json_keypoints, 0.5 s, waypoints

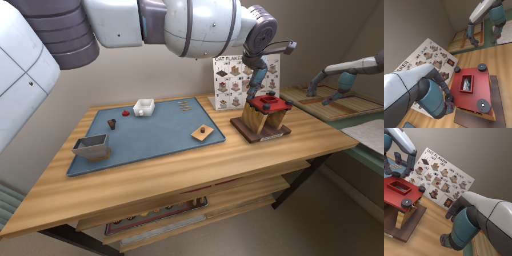R 704 -590 166, 11 5 -99, 99 11 11, 45, tips 22 25 153, 29 90 155, 6 91 154. L 760 -323 168, 0 0 -100, -74 67 0, 12, tips 21 -35 153, 24 -80 155, 9 -56 86. Camera 264 -9 397, 78 -8 -62, -11 -99 0
{"right": {"points": [691.2, -595.6, 285.5, 671.6, -593.5, 162.6, 736.3, -586.2, 169.9], "thumb": [21.7, 24.8, 152.8], "index": [29.5, 90.4, 154.6], "middle": [6.0, 90.9, 154.2]}, "left": {"points": [759.6, -323.0, 288.2, 747.8, -312.2, 168.1, 772.0, -333.8, 168.2], "thumb": [20.7, -35.0, 153.0], "index": [24.2, -79.7, 154.7], "middle": [9.0, -56.1, 86.2]}}

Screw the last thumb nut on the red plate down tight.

{"right": {"points": [691.4, -595.1, 285.4, 671.9, -593.0, 162.6, 736.5, -585.8, 169.9], "thumb": [21.9, 24.0, 152.9]}, "left": {"points": [760.5, -322.7, 288.4, 752.5, -316.3, 168.4, 767.4, -329.6, 168.4], "thumb": [17.0, -47.1, 151.1], "index": [27.8, -67.9, 152.5], "middle": [9.0, -56.1, 85.9]}}
